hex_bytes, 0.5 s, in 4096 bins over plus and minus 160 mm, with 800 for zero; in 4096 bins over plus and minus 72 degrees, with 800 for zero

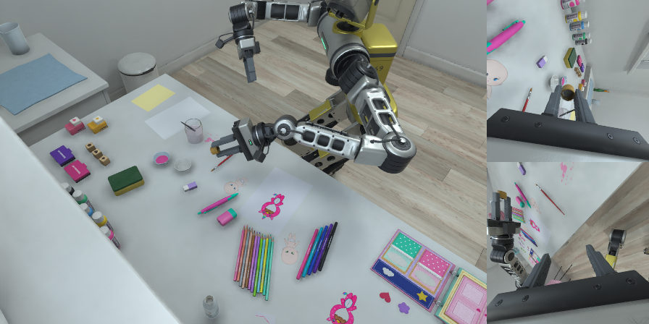R 21 663 954, 19 77 -61, -11 63 77, 68. L -81 701 659, -91 42 2, -40 -87 30, 24. Camera 837, -1 76 65, 100 1 0

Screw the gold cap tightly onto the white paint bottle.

8A976C8A39157C77C67476CA8F37C16617B89BDD13
